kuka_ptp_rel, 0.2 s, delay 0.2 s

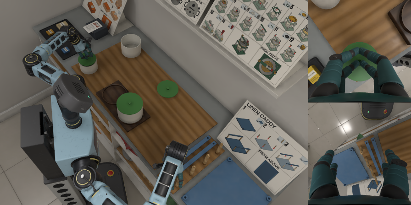R joints 103 61 -81 112 -77 106 143, 420 -248 275, 0 0 -100, 0 100 0, 112, tips 19 -66 131, 19 66 131, -19 66 131, -19 -66 131. L joints 93 141 -96 93 -71 73 -153, 149 657 127, 40 -8 -91, -19 -98 0, 0, tips 19 4 129, 19 -6 130, -19 -8 131, -19 8 131. Torso joints 679. Base. Camera 189 -650 1492, 17 53 -83, 97 -25 4

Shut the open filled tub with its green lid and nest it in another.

R: PTP_REL {A1 0.01, A2 -0.10, A3 -0.01, A4 -0.05, A5 -0.01, A6 0.01, A7 0.05}
L: PTP_REL {A1 0.33, A2 -0.23, A3 -1.13, A4 -0.31, A5 -0.15, A6 -0.82, A7 -0.34}
